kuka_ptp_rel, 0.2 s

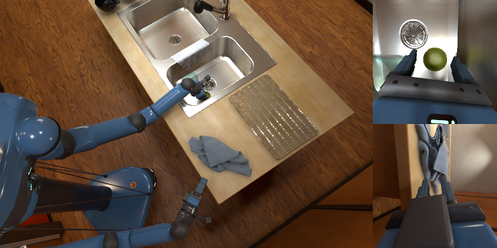R joints -25 33 79 55 -63 -143, 621 218 993, 25 92 -31, 8 30 95, 30. L joints 51 41 55 3 -69 163, 521 741 815, 33 32 -89, 58 -81 -8, 80. Torso joints 603. Camera 651 130 2061, -15 30 -94, 97 22 -8

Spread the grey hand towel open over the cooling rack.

R: PTP_REL {A1 -0.01, A2 0.03, A3 -0.07, A4 0.00, A5 0.02, A6 -0.02}
L: PTP_REL {A1 0.02, A2 0.63, A3 6.06, A4 -0.10, A5 -6.70, A6 0.37}
